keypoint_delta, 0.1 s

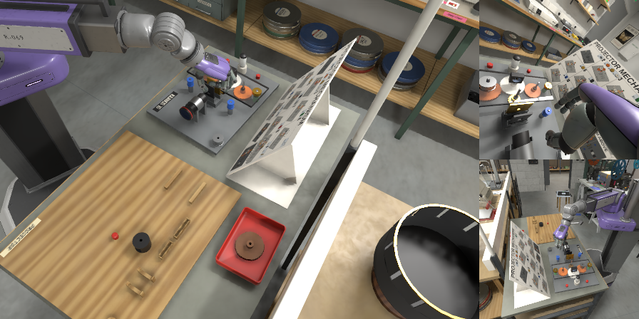R -22 705 717, 0 100 1, 98 0 18, 43, tips 15 19 122, 24 76 123, 6 76 123, -9 31 78, -18 32 70. Base. Camera 842, 5 83 56, 100 -6 0

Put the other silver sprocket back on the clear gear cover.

R506514447495501499504501500t500500500i500500500m500500500r500500500l500501501 B500500500
